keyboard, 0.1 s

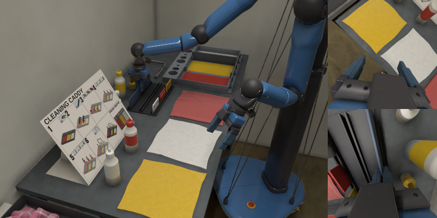R -127 841 1442, 0 100 -1, -95 1 32, 10. L 197 729 893, -48 86 -14, -28 0 96, 94. Base. Camera 1708, 0 56 83, 100 0 0

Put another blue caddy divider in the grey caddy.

R> d1 r9 w1 x10
